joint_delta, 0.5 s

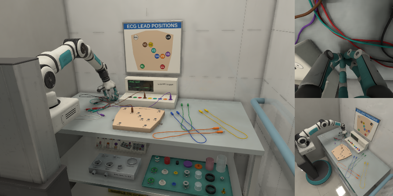R joints -6 71 51 -20 55 4, 791 3 20, 9 -27 -96, 97 23 3, 2, tips 0 -13 145, 14 -7 145, 5 8 146, -5 1 143, -20 -5 148. Torso joints 753. Base. Camera -583 -601 570, 91 22 -35, 23 -97 -3

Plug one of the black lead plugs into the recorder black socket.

R496486529499527638498t500509495i486506491m490485489r510491491l521506488 B500500500
